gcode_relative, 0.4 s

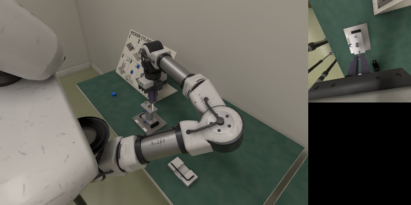R 558 167 165, 1 0 -100, 100 9 1, 9. Base. Camera 231 -327 669, 42 62 -66, 83 -55 1

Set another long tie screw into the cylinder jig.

G91 G1 X0.0 Y0.1 Z-9.6 A0.0 B0.0 C0.0 S0.0
